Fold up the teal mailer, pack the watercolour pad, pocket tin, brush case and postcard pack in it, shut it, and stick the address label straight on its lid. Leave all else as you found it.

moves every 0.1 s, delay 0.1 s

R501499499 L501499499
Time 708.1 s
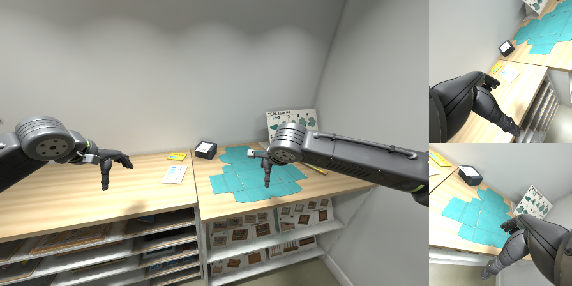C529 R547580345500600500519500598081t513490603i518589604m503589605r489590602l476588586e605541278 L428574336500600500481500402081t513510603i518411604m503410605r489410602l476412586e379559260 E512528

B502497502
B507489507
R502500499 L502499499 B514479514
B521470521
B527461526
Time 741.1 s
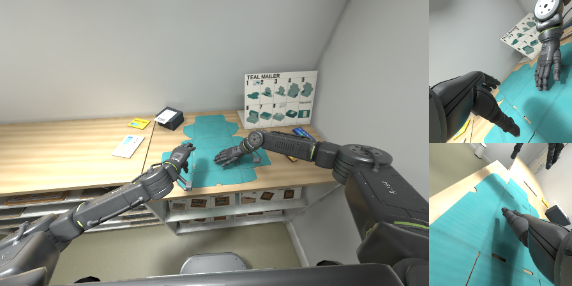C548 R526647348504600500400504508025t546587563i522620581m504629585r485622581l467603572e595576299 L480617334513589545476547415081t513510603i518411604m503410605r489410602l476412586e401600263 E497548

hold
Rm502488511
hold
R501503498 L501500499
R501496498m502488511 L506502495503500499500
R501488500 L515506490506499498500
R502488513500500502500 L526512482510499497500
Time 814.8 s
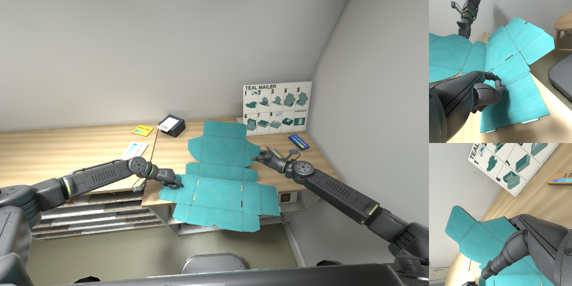C548 R545625348401499513511551586081t513489603i518589604m504590605r489590602l477585587e618593258 L452659326503600500401502485000t528434580i524407602m505466554r492469549l482468545e392579272 E497548

R501501501
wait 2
Li500504502
hold
R501499500
Li500504501
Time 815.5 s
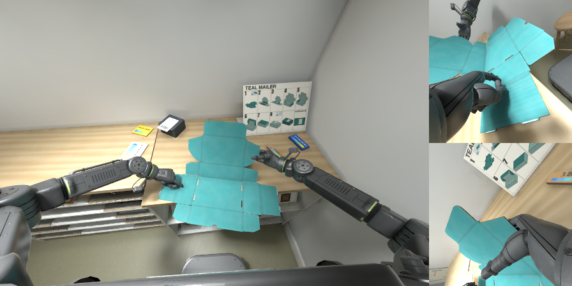C548 R545625348401500513510552585081t513489603i518589604m504590605r489590602l477585587e618592259 L452659326503600500401503485000t528434580i524407602m505466554r492469549l482468545e392579272 E497548

hold
R501500500
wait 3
R500502504497500500500
R501505508495500500500
R502507512493500501500
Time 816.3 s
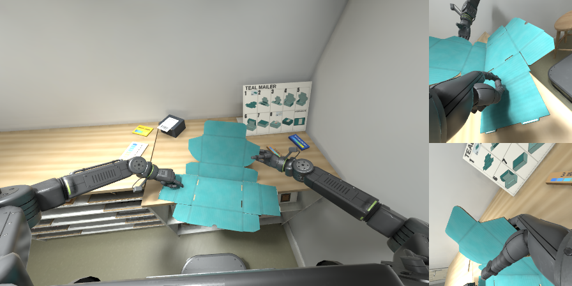C548 R545626350401500512510554583081t513489603i518589604m504590605r489590602l477585587e618592260 L452659326502600500401502485000t528434580i524407602m505466554r492469549l482468545e392579272 E497548

R502508512492500501500
R502506509
hold
hold
L500506498
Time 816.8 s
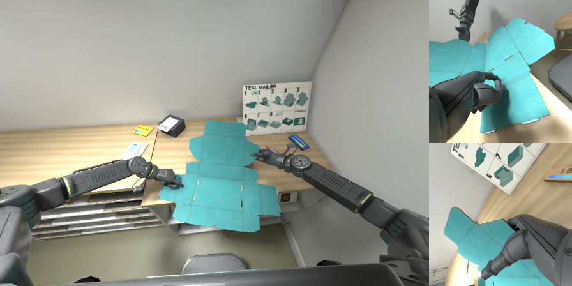C548 R546628353401500512510560579081t513489603i518589604m504590605r489590602l477585587e616592264 L452659326503600500401502486000t528434580i524407602m505466554r492469549l482468545e392579272 E497548

Li500505502
hold
R503500499
R509500499
R517500498
R526500496e507495492
R530502493500499501500
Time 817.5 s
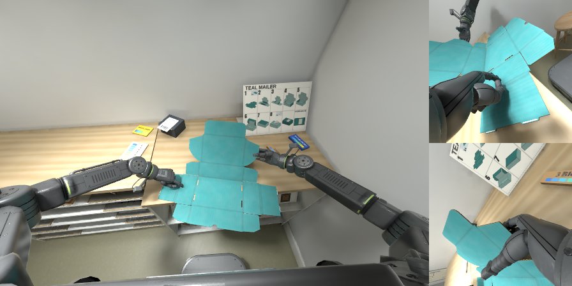C548 R550628352401500513510560579081t513489603i518589604m504590605r489590602l477585587e618591262 L452659326503600500401503486000t528434580i524407602m505466554r492469549l482468545e392579272 E497548

R530506489502496503500
R526512486503492506500 Li500506502
R522517483505489508500e485526489
R518518484506488508500
R514517485505490507500
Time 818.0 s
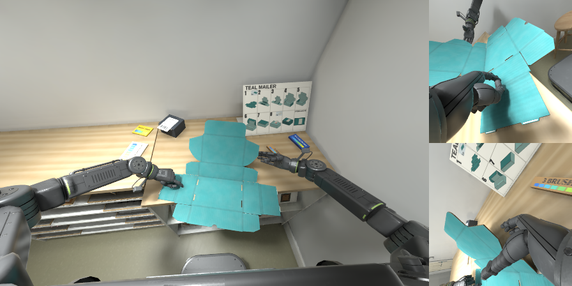C548 R561633346400492500496556583081t513490603i518589604m504590605r489590602l477585587e615596257 L452659326503600500401502485000t528434580i524408602m505466554r492469549l482468545e392579272 E497548

R509512489504493506500
R505507494
R502503497501498502500
hold
hold
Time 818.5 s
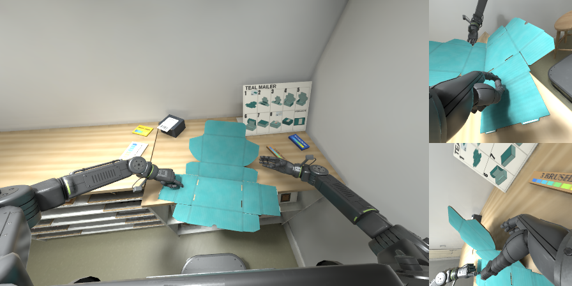C548 R563636344401487495489554584081t513490603i518589604m504590605r489590602l477585587e612600258 L452659326503600500401503485000t528434580i524407602m505466554r492469549l482468545e392579272 E497548

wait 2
Rt515507502i500505498m500503500
Rt540532497i501514493m500510498r499506498l499503498 Li501506502
Rt550558483i503525484m500527491r498513495l496506496
Rt534576466i504524482m500529488r497523487l493512492
Rt500572460m500526485r497522486l490517485
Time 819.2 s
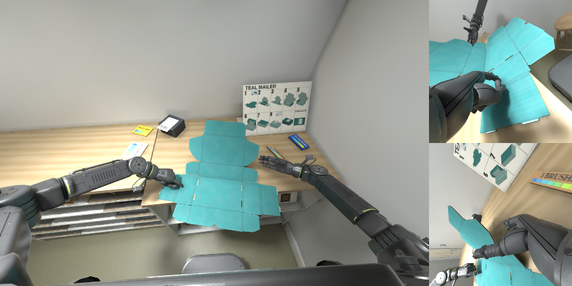C548 R563636344401488495489554584060t565539591i520611592m503613598r488603597l474589585e612600258 L452659326503600500401503485000t528434580i524407602m505466554r492469549l482468545e392579272 E497548

Rt483548472m500513490r498515489l493512489 Li500507502
Rt483522487r499508493
Rt493504500i501502498m500494505l498503497
Rt496494508i502493506m500455518r501480512l499496502
Rt491488514i502482513m501416499r504434511l504465512
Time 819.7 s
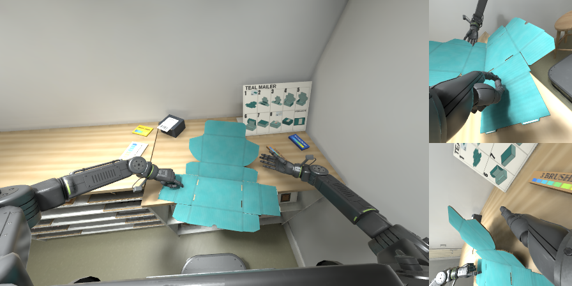C548 R563636344401488495489554584022t550585564i522617586m503622592r486618586l468600576e612600258 L452659326503600500401503485000t528434580i524408602m505466554r492469549l482468545e392579272 E497548

Rt482484514i502483512m501418464r506414479l512435495
Rt480486509i501488507m500450451r505436454l513438468
Rt486491504i500491504m500486465r502474452l514466459
Rt494498498i500493504l506494472
Rt499498500m500500494l501500490
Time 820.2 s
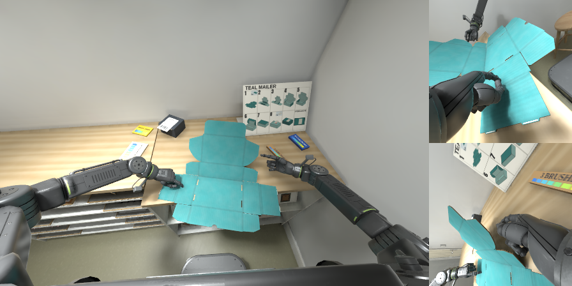C548 R563636344401488495489554584000t528567580i524596600m504533559r492531554l482531553e612600258 L452659326503600500401503485000t528434580i524408602m505466554r492469549l482468545e392579272 E497548

R498499500t500498500l500501496
R493499499r500500499 Li500507503
R486498499501500500500
R481498499i500500499
R479497500
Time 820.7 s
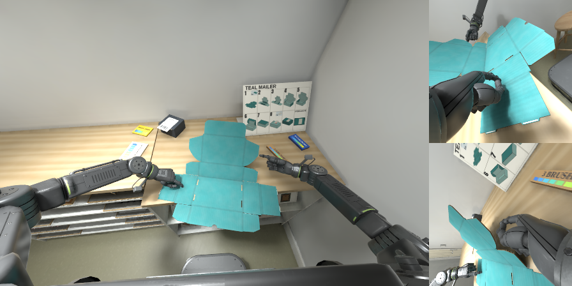C548 R560635344401488495489553584000t528566579i524593602m504533554r491532549l481532546e612601257 L452659326503600500401503485000t528434580i524408602m505466554r492469549l482468545e392579272 E497548

R478497500501499500500 Li500506502
R480497500
R485497500
Ri500499501
hold
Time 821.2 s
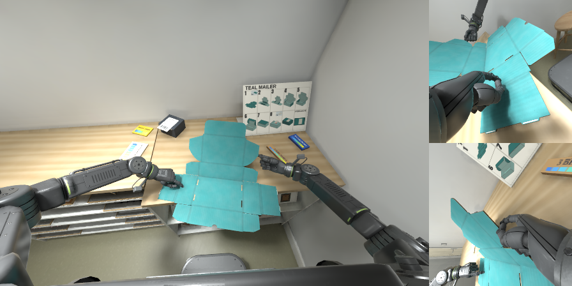C548 R553634344401488494488553584000t528565579i524593601m504533554r491532549l481532546e611602258 L452659326503600500401503485000t528434580i524407602m505466554r492469549l482468545e392579272 E497548

Li500506502
hold
hold
R500497496503500500500
R499494492506499500500
R500492486511497500500 Li500506501
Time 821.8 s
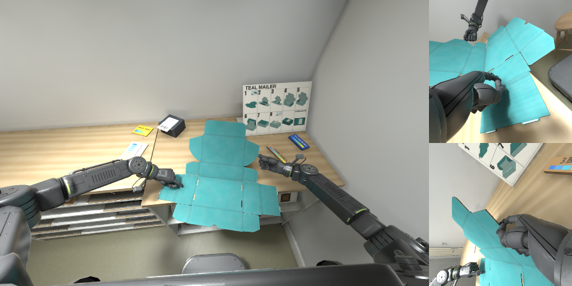C548 R552634343401488494488550586000t528565579i524592602m504533554r491532549l481532546e611602257 L452659326503600500401503485000t528434580i524407602m505466554r492469549l482468545e392579272 E497548

R500492482515495500500
R501492480518495500500
R500493479520494500500e490514483 Li500507502
R500495478521494500500i500501500 Li500505502
R499497478521494499500
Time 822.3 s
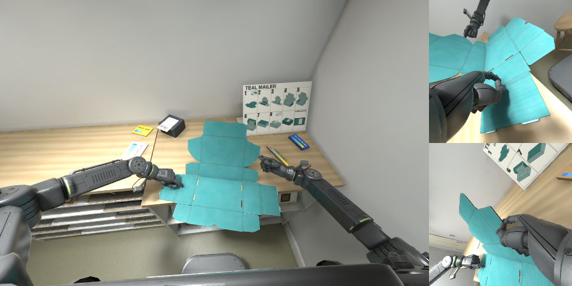C548 R552631335402492483481526595000t528565579i524593602m504533554r491532549l481532546e609606250 L452659326502600500401502485000t528434580i524407601m505466554r492469549l482468545e392579272 E497548

R499498478520494499500i500501499
R500498478520493499500i500501499 Li500506503
R500499477520493498500 Li499507503
R500501477520493498500i500498500 Li499508503
R500502478520492497500i500496501
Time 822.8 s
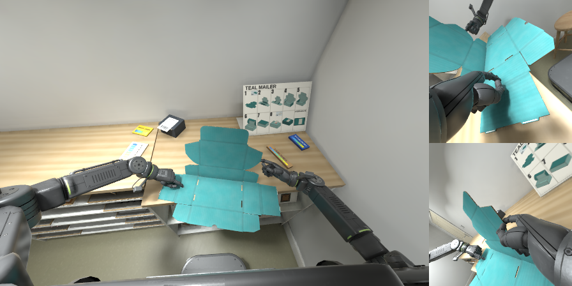C548 R552631326403499474474502597000t528565579i524595601m504533554r491532549l481532546e607609245 L452659326503600500401502485000t528434580i524407602m505466554r492469549l482468545e392579272 E497548

R500503479519492497500
R500505481519491497500
R500506483518490496500i500497501e501499504
R501506484518489495500i500498501
R501506484518489495500 Li500508503
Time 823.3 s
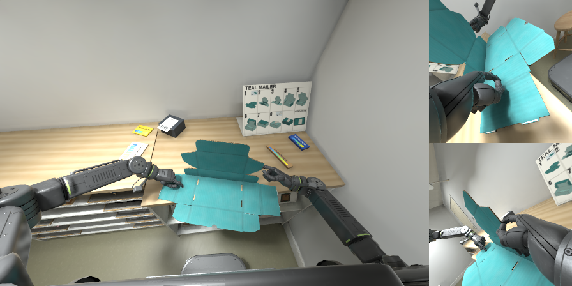C548 R553633319408512464462479590000t528565579i525592601m504533554r491532549l481532546e606609245 L452659326503600500401503486000t528434580i524407602m505466554r492469549l482468545e392579272 E497548

R501507484517489494500i499498501
R501507485517489494500i499497502
R501508486517490493500e506494506
R501508486517490492500e510490507 Li500507502
R501509486517490492500e513487506
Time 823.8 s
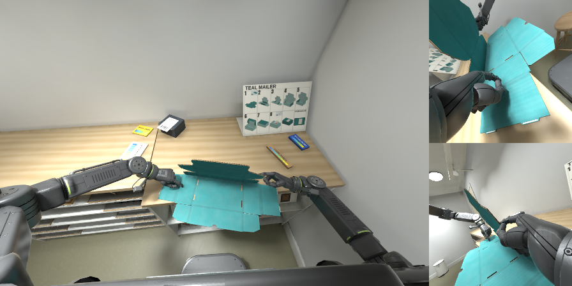C548 R553637312416532456446462575000t528565579i524592603m504533554r491532549l481532546e607608246 L452659326503600500401503485000t528434580i524408602m505466554r492469549l482468545e392579272 E497548

R501510485517490492500
R502510486517491491500e512488504
R502510487517491490500e513486503
R502509488517491489500
R501509489516491489500i500498500 Li500508502
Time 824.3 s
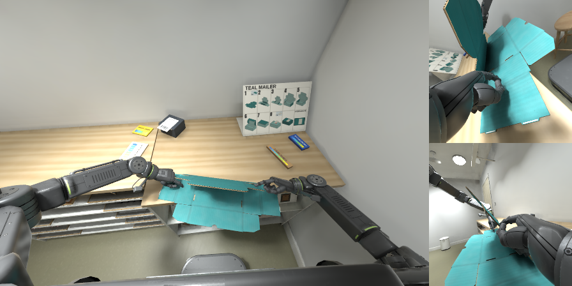C548 R554641307426551456434454559000t528565579i524592603m504533554r491532549l481532546e612603248 L452659326503600500401503485000t528434580i524407602m505466554r492469549l482468545e392579272 E497548

R500508491513492491500e508491501
R500506493510494493500
R500504496507496495500
R500502497i500499500 Li499509503
hold
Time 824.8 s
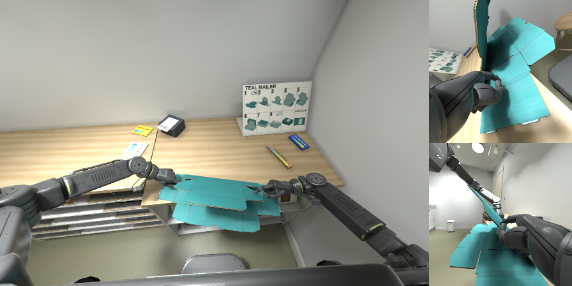C548 R555644305435563458425453547000t528565579i524592602m504533554r491532549l481532546e614600248 L452659326503600500401503485000t528434580i524408601m505466554r492469549l482468545e392579272 E497548

hold
Ri501498501
Ri501497501
R499501499501500499500
R499502498503499498500i501498501 Li500509503
R499504496507497495500i500498501
R498507494510495492500i500498501
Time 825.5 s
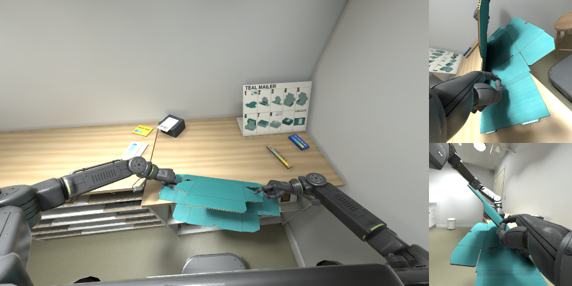C548 R555644305436565459424454545000t528565579i524592602m504533554r491532549l481532546e615600247 L452659326503600500401503486000t528434580i524408602m505466554r492469549l482468545e392579272 E497548

R498509493513495490500i500499500
R498511492514495489500e508490497
R499511492515495488500
R499512491515495488500i500498501
R499513492516496489500 Li499509503
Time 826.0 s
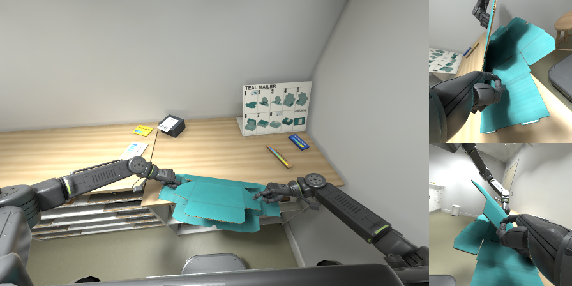C548 R555649302450581470414459531000t528565579i524594601m504533554r491532549l481532546e618597246 L452659326503600500401502485000t528434580i524408602m505466554r492469549l482468545e392579272 E497548

R499514492516496489500i500497502
R500514493517497489500i500495502
R500515493516497488500
R499513495515498489500
R499511496513499491500
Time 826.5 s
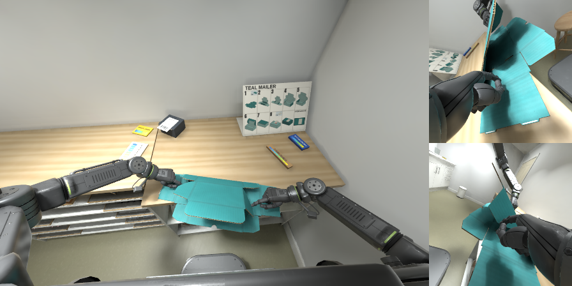C548 R555656300464593488408467519000t528565579i524590603m504533554r491532549l481532546e620594242 L452659326503600500401502485000t528434580i524408602m505466554r492469549l482468545e392579272 E497548

R499507497509499494500i500501500
Ri500502499
hold
hold
R500500500
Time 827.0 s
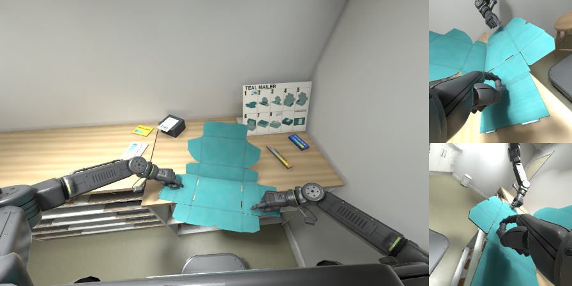C548 R555657300469595495406470515000t528565579i524592602m504533554r491532549l481532546e620593241 L452659326503600500401503486000t528434580i524408602m505466554r492469549l482468545e392580273 E497548

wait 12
Li499510504
hold
hold
Li499509503
Li499508503
Li499508502
hold
Li499509502
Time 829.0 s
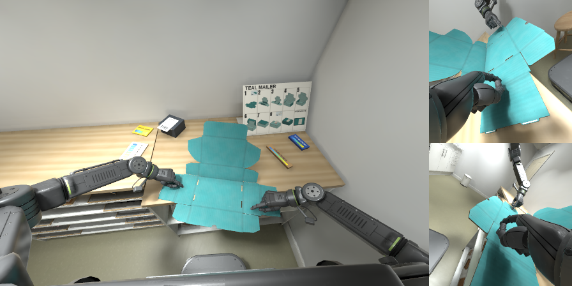C548 R555657300469595495406470515000t528565579i524592602m504533554r491532549l481532546e620593241 L452659326503600500401503486000t528434580i524408602m505466554r492469549l482468545e392579272 E497548

Li499508502
R501500499
R504498496501501498500 Li499509502
R510496492501503495500
R518494486502505491500
R524492481502507489500
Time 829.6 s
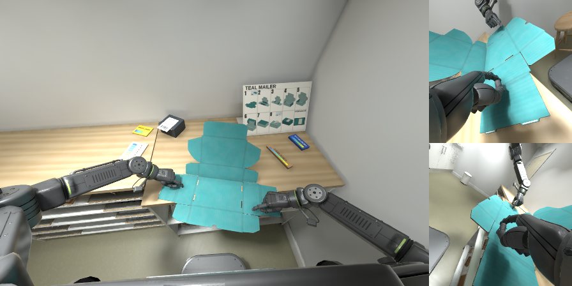C548 R559656297475597497405476518000t528565579i524592602m504533554r491532549l481532546e623589239 L452659326503600500401503486000t528434580i524408601m505466554r492469549l482468545e392580272 E497548

R527491478503508487500 Li499510503
R528491477502508487500
R525496480501508486500
R521503482500508486500 Li499511503
R514510487498508486500
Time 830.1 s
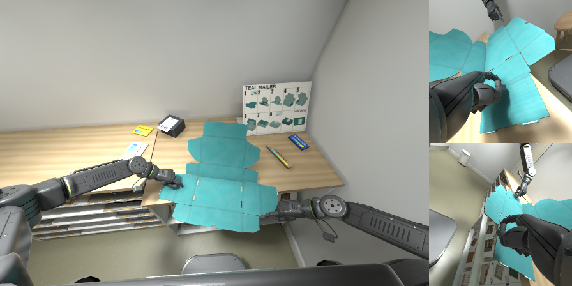C548 R570655290492600501404492528000t528565579i524592602m504533554r491532549l481532546e631567240 L452659326502600500401502486000t528434580i524408601m505466554r492469549l482468545e392580273 E497548

R509516490497508487500 Li499511504
R505516493496507488500
R503514495497506490500
R502509497 Li499510503
hold
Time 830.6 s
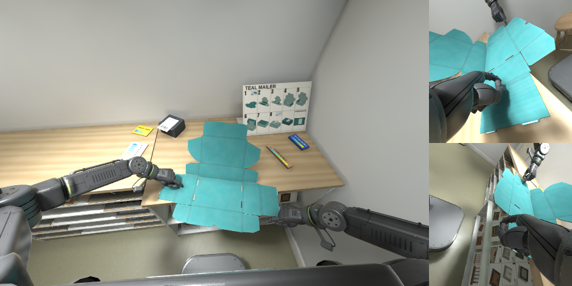C548 R573661287507600497408508537000t528565579i524592602m504533554r491532549l481532546e631569240 L452659326503600500401503486000t528434580i524408602m505466554r492469549l482468545e392580273 E497548

hold
hold
hold
R500500503
R501500506
R502500510
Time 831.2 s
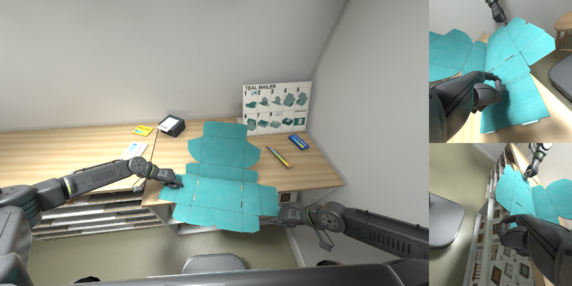C548 R573661288508600497408508538000t528565579i524592602m504533554r491532549l481532546e631570239 L452659326503600500401503486000t528434580i524408602m505466554r492469549l482468545e392580273 E497548

R503500513
R504500514
R504500515
R504500516 Li499509503
R504500516
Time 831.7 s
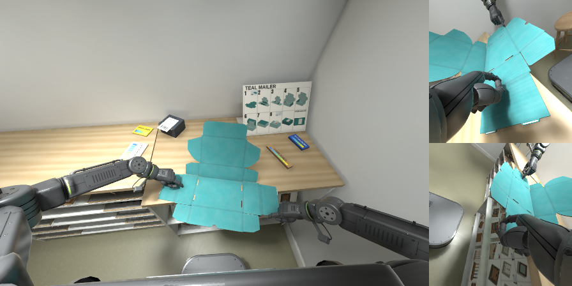C548 R575661293508600497408508537000t528565579i525592602m504533554r491532549l481532546e630573240 L452659326503600500401503485000t528434580i524408602m505466554r492469549l482468545e392580273 E497548

R504499516
R504499516i499500500 Li499510503
R503499516 Li499510503
R503500516i498500500
R503499516
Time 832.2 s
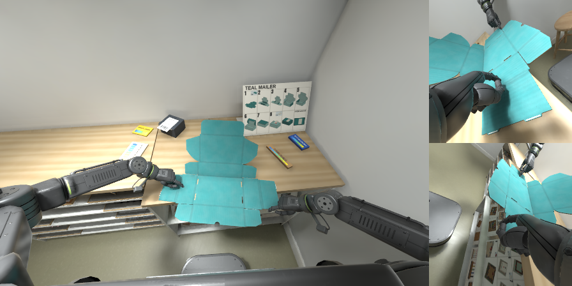C548 R576661300508600497408508537000t528565579i525591602m504533554r491532549l481532546e628578240 L452659326502600500401502486000t528434580i524407602m505466554r492469549l482468545e392580273 E497548

R502499515
R502499515 Li500510503
R502500515
R502500513i499501500 Li500511503
R502499511
